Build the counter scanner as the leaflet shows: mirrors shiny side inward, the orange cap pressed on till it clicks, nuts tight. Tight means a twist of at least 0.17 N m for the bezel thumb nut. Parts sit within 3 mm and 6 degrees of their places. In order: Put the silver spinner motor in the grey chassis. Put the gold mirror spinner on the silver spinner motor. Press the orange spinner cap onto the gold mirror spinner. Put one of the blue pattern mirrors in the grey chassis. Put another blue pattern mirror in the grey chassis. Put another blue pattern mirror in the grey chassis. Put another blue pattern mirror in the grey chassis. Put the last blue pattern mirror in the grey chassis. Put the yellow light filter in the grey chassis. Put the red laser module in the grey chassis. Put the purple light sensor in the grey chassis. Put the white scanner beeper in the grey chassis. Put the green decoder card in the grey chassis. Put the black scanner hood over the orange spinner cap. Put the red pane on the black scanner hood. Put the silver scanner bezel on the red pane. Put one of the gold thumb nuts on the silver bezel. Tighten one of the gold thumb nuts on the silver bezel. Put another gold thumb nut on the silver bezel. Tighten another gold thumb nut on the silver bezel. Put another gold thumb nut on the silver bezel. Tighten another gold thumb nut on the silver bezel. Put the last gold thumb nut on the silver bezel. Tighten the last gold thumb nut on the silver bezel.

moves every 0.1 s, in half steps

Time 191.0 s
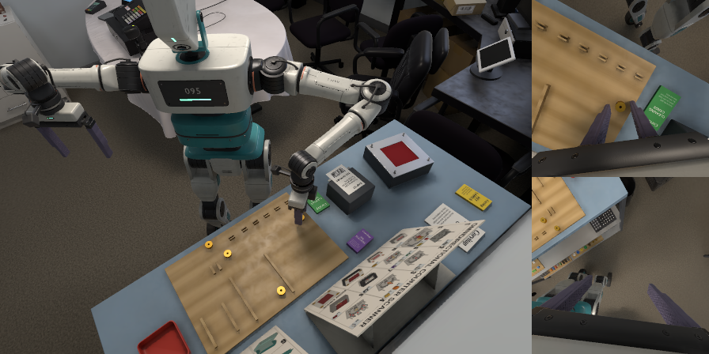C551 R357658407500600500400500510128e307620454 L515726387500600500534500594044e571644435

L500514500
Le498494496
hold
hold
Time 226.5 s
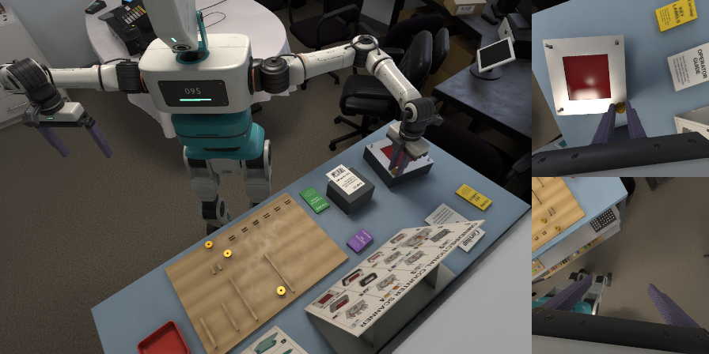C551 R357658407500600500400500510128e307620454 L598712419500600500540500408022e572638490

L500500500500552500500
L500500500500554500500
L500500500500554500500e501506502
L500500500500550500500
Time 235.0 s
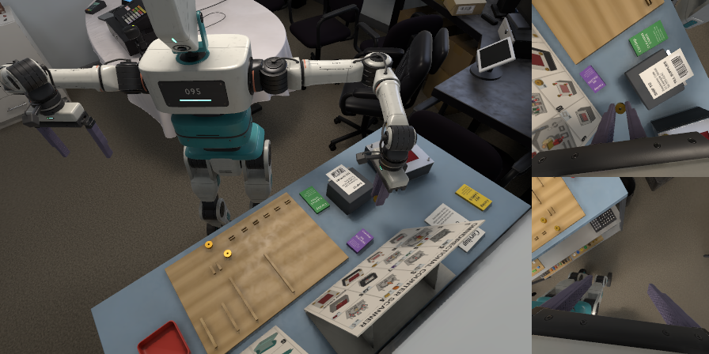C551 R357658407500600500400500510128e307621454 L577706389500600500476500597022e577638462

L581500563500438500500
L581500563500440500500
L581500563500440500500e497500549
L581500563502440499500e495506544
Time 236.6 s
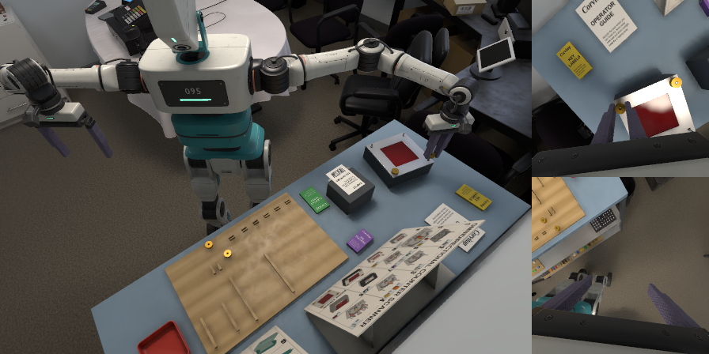C551 R357658407500600500400500510128e307620454 L631708432499600500401499490022e575637481

hold
hold
L498502501
L498504501
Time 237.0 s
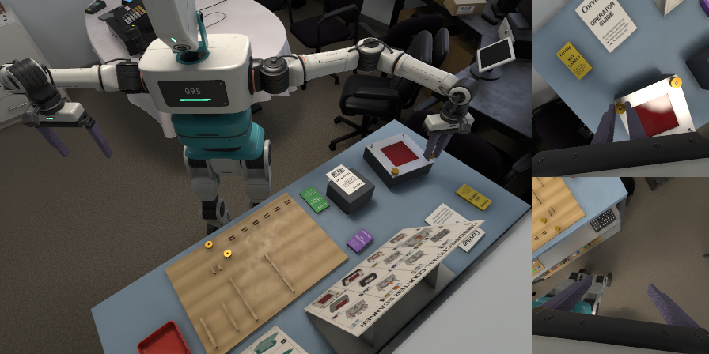C551 R357658407500600500400500510128e307620454 L631708432500600500401500490022e575637481

L498506501
L498508501
L500510500
L500510500
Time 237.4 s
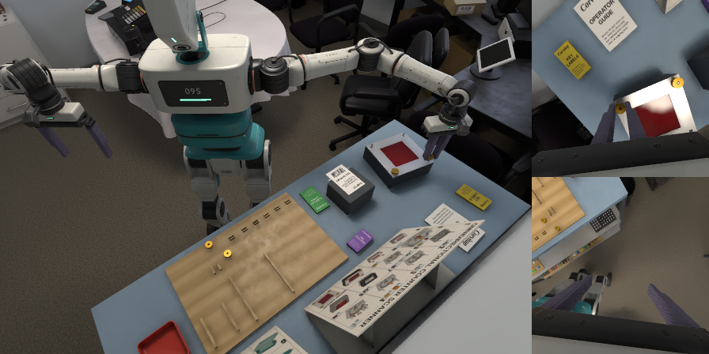C551 R357658407500600500400500510128e307620454 L631710432499600500401499490022e575637481

L500510500499500498500
L500508500
L500504500
L500502500
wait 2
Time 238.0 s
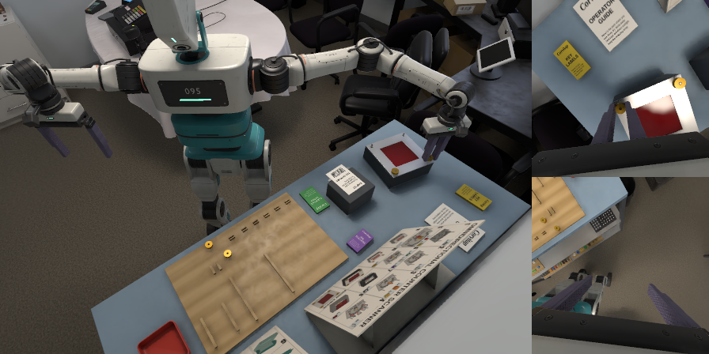C551 R357658407500600500400500510128e307620454 L631711432500600500401500490022e575637482

L500502500500524500500
L500502500500550500500e502506499
L500502500500578500500
L500504500500602500500
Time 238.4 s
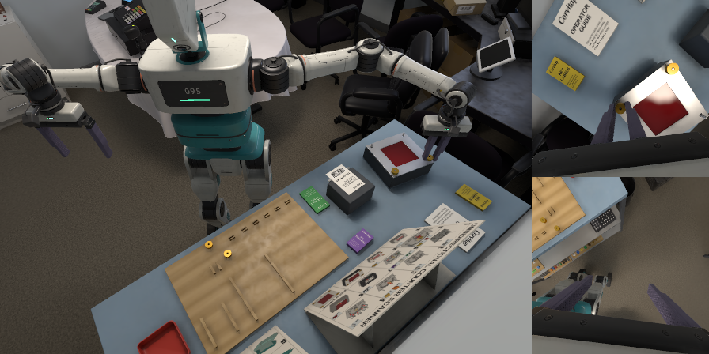C551 R357658407500600500400500510128e307620454 L631711432500600500403500524022e575638482

L500504500500612500500e499504503
L500504500502612499500
L502504499500612500500
L502504499500614500500e500502500
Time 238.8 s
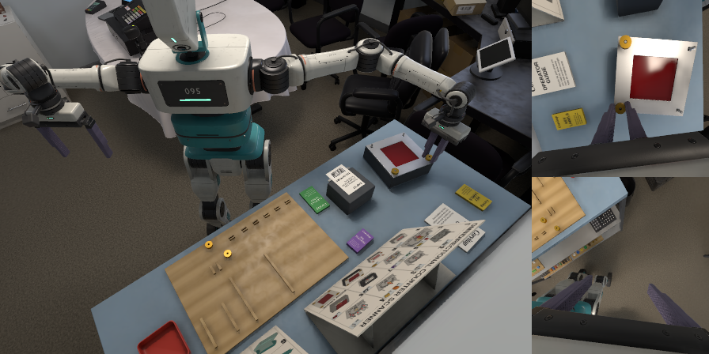C551 R357658407500600500400500510128e307620454 L631711432500600500454500589022e575638482

L502504499500614500500
L502504499500612500500e501506502
L502504499499612498500
L502504499499614498500
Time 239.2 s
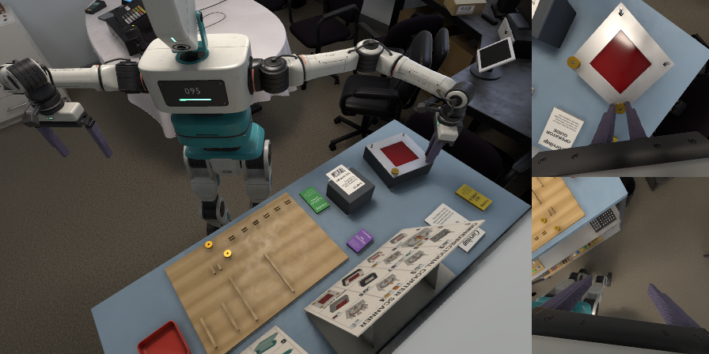C551 R357658407500600500400500510128e307620454 L631711432500600500536500593022e575638482

L501504497500614500500e500504500
L501504497500612500500
L501504497500612500500
L501504497500614500500e502502499
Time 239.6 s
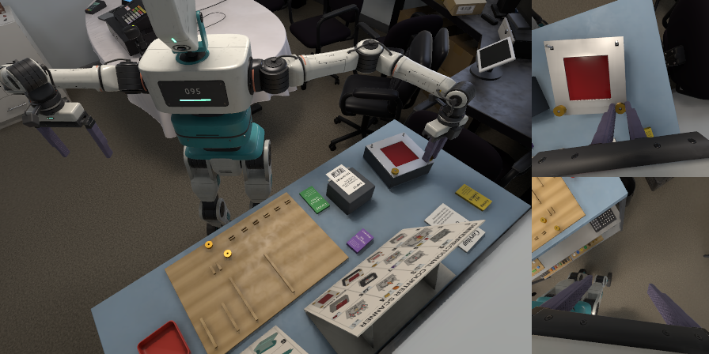C551 R357658407500600500400500510128e307621454 L631711432500600500590500544022e575638482

L501504497500614500500
L501504497500614500500
L501504497500614500500e502502499
L499506498500612500500
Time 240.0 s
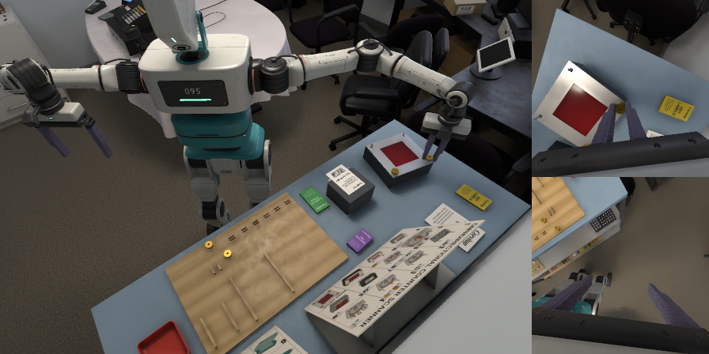C551 R357658407500600500400500510128e307620454 L631711432500600500588500452022e575639482

L499506498500612500500e501504502
L499506498500614500500
L499506498500614500500
L499506498500614500500e501504502
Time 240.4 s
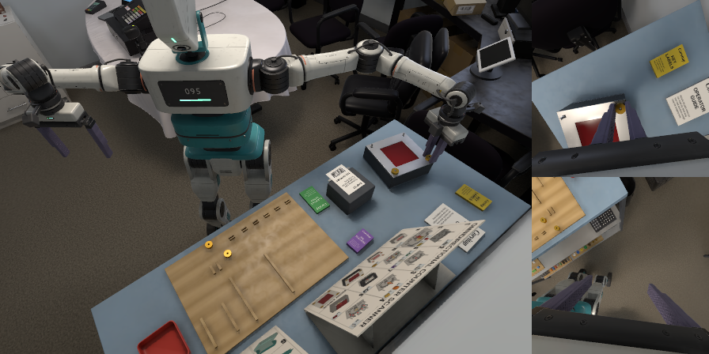C551 R357658407500600500400500510128e307621454 L631711432500600500522500402022e575639482

L499506498500612500500
L499506498500604500500
L499506498500566500500
L499506498500524500500
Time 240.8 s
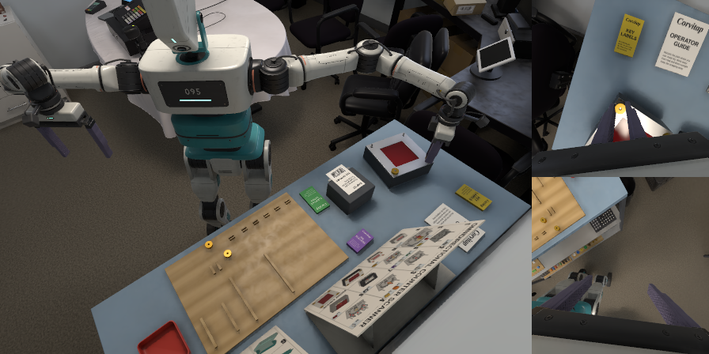C551 R357658407500600500400500510128e307621454 L631711432500600500456500410022e575639482

hold
hold
L500502500
hold
hold
hold
L500500500
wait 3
L500502500500498500514
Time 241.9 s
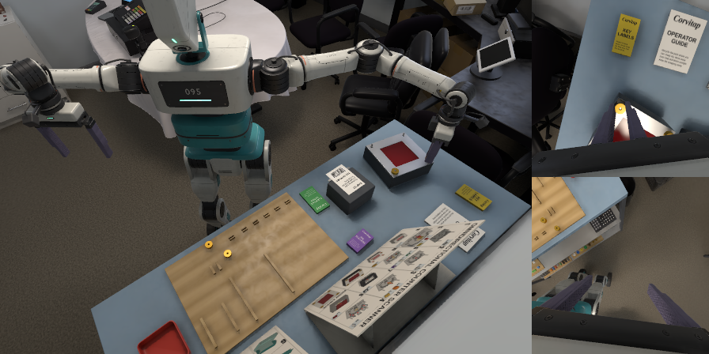C551 R357658407500600500400500510128e307621454 L631711432500600499452500412022e575639482

L499506498500492500507
L499506498500474500500
L500504500500450500500
L500498500500420500500
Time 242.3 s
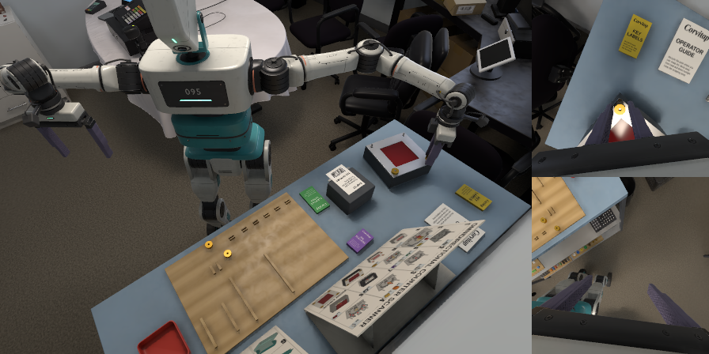C551 R357658407500600500400500510128e307621454 L631712432500600500465500406035e575638482

L500496500500396500500e500500500
L500498500500386500500
L500500500500384500500
L500500500500384500500e500500500
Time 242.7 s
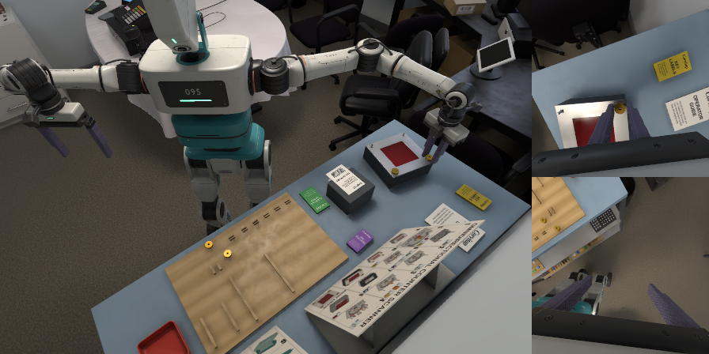C551 R357658407500600500400500510128e307621454 L631712432500600500551500414029e575637482

L500498500498384501500
L500498500498384501500
L501498502500386500500e502504499
L500500500500386500500
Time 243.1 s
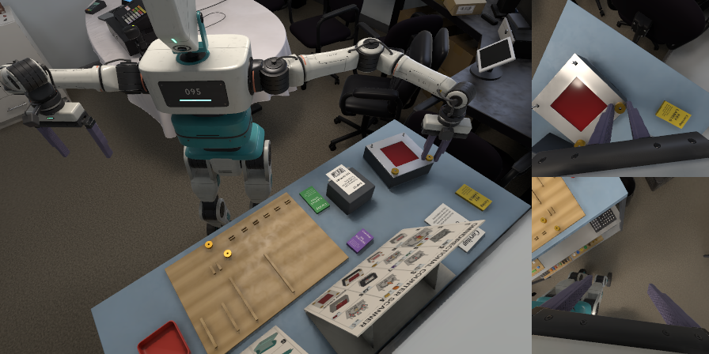C551 R357658407500600500400500510128e307621454 L631711432500600500596500474029e575638482

L499500498500384500500
L500500500500384500500
L500500500500384500500e500500500
L500500500500384500500
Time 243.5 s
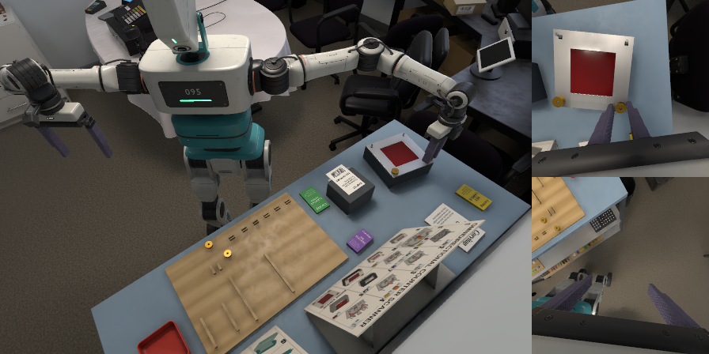C551 R357658407500600500400500510128e307621454 L631711432500600500582500557029e575637481

L500500500500386500500
L500500500500386500500e499502503
L500500500499384498500
L500500500500384500500
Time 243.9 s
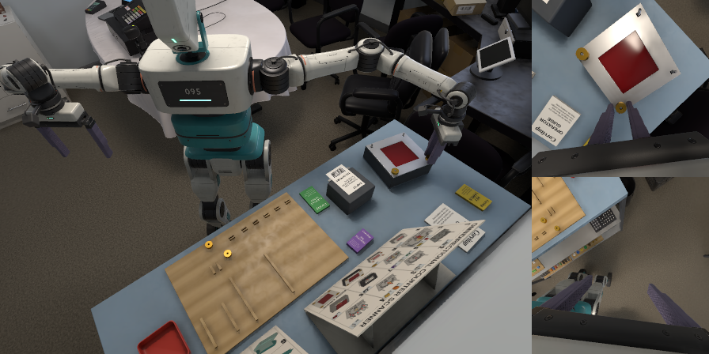C551 R357658407500600500400500510128e307621454 L631711432500600500498500600029e575637482

L500500500500384500500
L499500498500384500500e500500500
L500500500500384500500
L500500500500386500500
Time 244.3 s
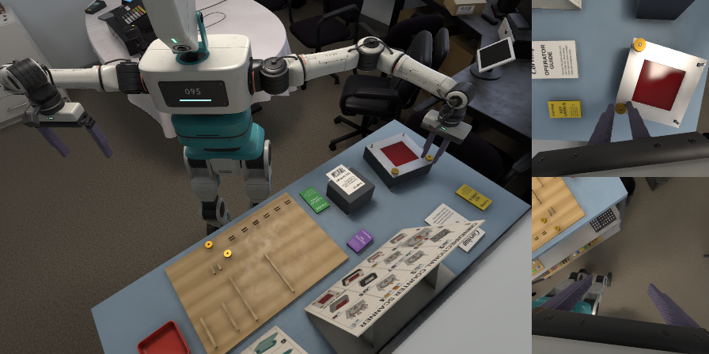C551 R357658407500600500400500510128e307621454 L631711432500600500421500562029e575636481

L500500500500386500500e500500500
L500500500500384500500
L500500500500392500500
L500500500500434500500
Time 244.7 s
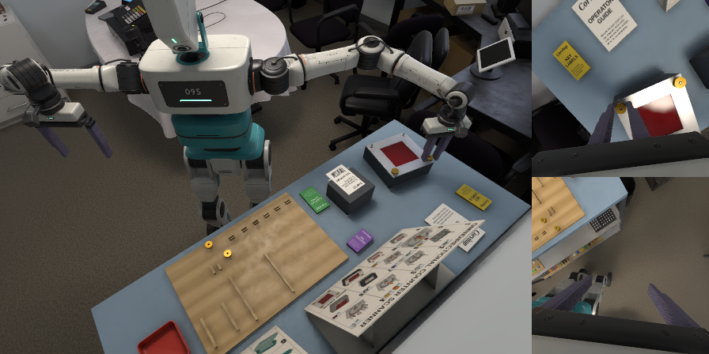C551 R357658407500600500400500510128e307621454 L631711432500600500402500482029e575635481

L500500500500476500500
L500500500
hold
hold
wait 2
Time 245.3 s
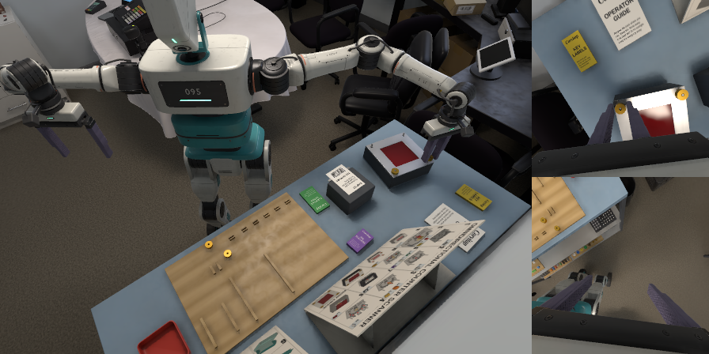C551 R357658407500600500400500510128e307621454 L631711432500600500404500472029e575635481

L501500502
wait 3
L500500500500500500484
hold
hold
